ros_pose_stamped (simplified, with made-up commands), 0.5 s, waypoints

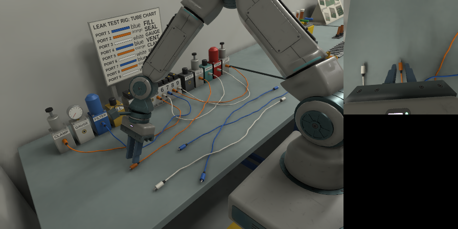R 471 299 891, -3 43 -90, 100 6 0, 23. Base. Camera -41 506 1353, 68 -51 -52, -65 -75 -12
pose: {position: {x: 0.4714, y: 0.2989, z: 0.8911}, orientation: {x: -0.667, y: -0.711, z: -0.149, w: 0.162}}
gripper: {position: 0.0234}
base: {forward: 0.0000, left: 0.0000, turn_left: 0.000}

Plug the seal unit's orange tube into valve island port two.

pose: {position: {x: 0.4708, y: 0.2985, z: 0.8668}, orientation: {x: -0.668, y: -0.711, z: -0.150, w: 0.161}}
